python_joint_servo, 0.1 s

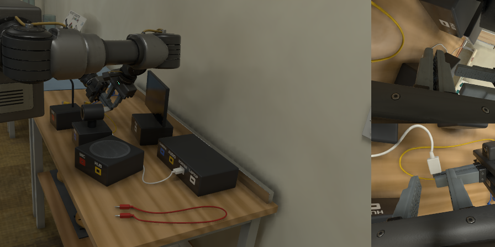R joints 89 1 -99 78 -52 12 160, 515 128 140, -10 52 -85, -17 83 53, 36. L joints 80 51 -114 99 -10 20 -28, 537 173 95, 16 -83 -53, 10 -52 85, 3. Torso joints 728. Base. Camera -213 -1045 635, 64 66 -38, 75 -66 12
right.servo_j([1.546, 0.013, -1.722, 1.369, -0.900, 0.216, 2.793])
right.gripper.move(0.036)
left.servo_j([1.397, 0.884, -1.987, 1.725, -0.170, 0.356, -0.489])
left.gripper.move(0.003)
torso.move(0.728)
base.move(0.000, 0.000, 0.000)

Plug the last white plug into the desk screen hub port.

right.servo_j([1.541, 0.004, -1.724, 1.360, -0.897, 0.213, 2.790])
left.servo_j([1.397, 0.884, -1.988, 1.724, -0.171, 0.356, -0.488])
left.gripper.move(0.000)
